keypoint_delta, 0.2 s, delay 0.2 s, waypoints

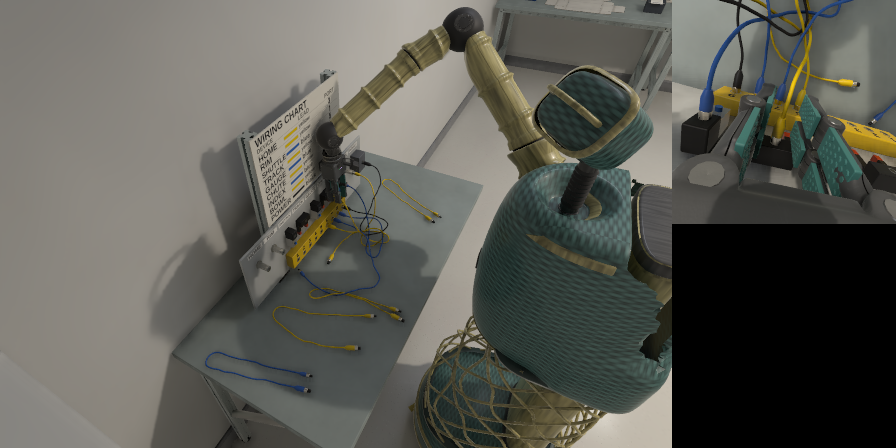R -38 919 1087, 6 100 -4, -50 -1 -87, 27. Base. Camera 1109, -3 70 71, 100 5 0

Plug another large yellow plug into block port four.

R521470480495501503504500499 B500500500
